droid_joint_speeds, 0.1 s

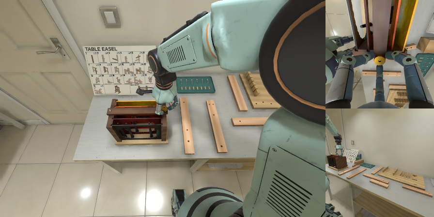R joints -31 16 111 -5 48 58, 376 222 230, 0 -1 -100, 91 -41 0, 30, tips 0 -23 147, 20 12 147, -20 11 146. Torso joints 302. Base. Camera 40 213 742, 54 3 -84, 5 -100 0

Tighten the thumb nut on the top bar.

[-0.01, -0.01, 0.01, -0.01, -0.02, -1.12, 0.79, 0.000, 0.000, 0.000, 0.000, 0.000, 0.000, 0.000, 0.000, 0.000, 0.000, 0.000, 0.000, 0.00]
